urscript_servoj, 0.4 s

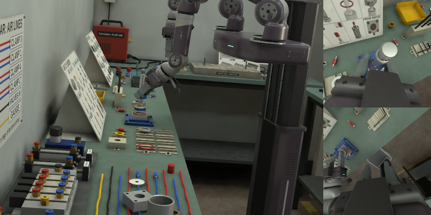R joints 21 10 31 130 0 9 20, 282 -274 272, 0 0 -100, -66 -75 0, 40. L joints -40 55 38 83 0 -39 0, 439 -126 120, 52 -43 -74, -64 -77 0, 46. Torso joints 931. Base. Camera 929 1860 543, -27 -93 -22, -96 26 9
servoj([0.3655, 0.1719, 0.5457, 2.2626, -0.0022, 0.1613, 0.3573]) # right
rq_move(148) # right
servoj([-0.6929, 0.9612, 0.6598, 1.4563, -0.0012, -0.6827, -0.0005]) # left
rq_move(129) # left
set_torso([0.931])
set_base([0.000, 0.000, 0.0000])

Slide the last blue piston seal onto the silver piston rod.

servoj([0.3658, 0.1729, 0.5456, 2.2620, -0.0006, 0.1622, 0.3555]) # right
servoj([-0.6930, 1.0411, 0.6601, 1.3937, -0.0008, -0.7020, -0.0002]) # left
rq_move(157) # left
set_base([0.000, 0.000, -0.0003])
